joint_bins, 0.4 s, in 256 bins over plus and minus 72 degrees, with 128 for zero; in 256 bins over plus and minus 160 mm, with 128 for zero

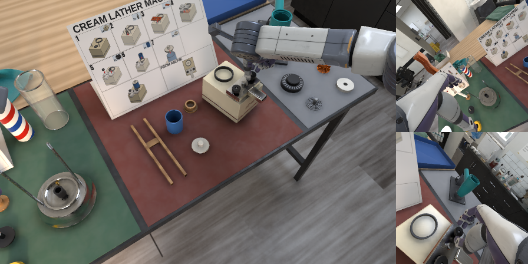R joints 103 40 -120 74 69 -80 105, 669 -392 145, 0 0 -100, 39 -92 0, 26, tips 14 27 124, 24 68 125, 7 68 125, -10 41 64, -21 39 58. L joints 96 47 -57 101 71 -102 46, 564 233 409, 0 0 -100, -100 0 0, 96, tips 15 12 123, 21 -106 124, 4 -106 125, -13 -107 122, -28 -104 102. Torso joints 681. Camera 227 82 794, 45 -29 -84, -54 -84 0

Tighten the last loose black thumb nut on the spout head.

130 138 129 139 121 144 107 69 128 128 128 128 128 128 128 128 128 128 127 129 128 128 128 128 128 128 128 128 128 128 255 128 128 128 128 128 128 128 128 128 128 128 128 128 128 128 127
